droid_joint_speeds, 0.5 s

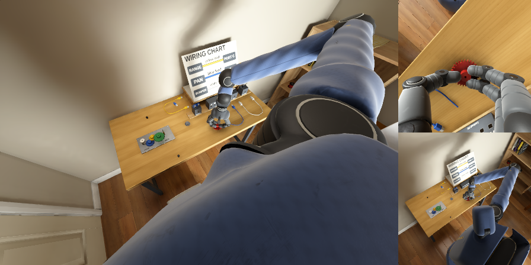R joints 88 83 -120 128 -62 -20 98, 432 -495 28, 2 1 -100, 84 54 3, 10, tips 0 -18 158, 15 15 160, -15 14 160. Torso joints 793. Base. Camera 105 -55 794, 41 -34 -85, -65 -76 0

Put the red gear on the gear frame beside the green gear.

[0.08, -0.46, 0.06, 0.05, -0.13, 0.05, 0.69, 1.00, 0.000, 0.000, 0.000, 0.000, 0.000, 0.000, 0.000, 0.000, 0.000, -0.002, 0.000, 0.000, 0.000]
